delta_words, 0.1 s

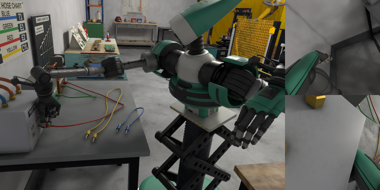R -385 465 770, 1 92 -40, -5 40 91, 11, tips 14 32 125, 22 57 125, 6 59 125, -10 43 56, -22 42 51. L 298 288 478, 0 100 0, 85 0 53, 96, tips 15 12 123, 21 -106 124, 4 -106 125, -13 -107 122, -28 -104 102. Base. Camera 520, 2 38 93, 100 -5 0

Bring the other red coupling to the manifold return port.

R down 1 tipaway 0 open 1t500500500i499501500m501502500r500500500l501500500 L right 0
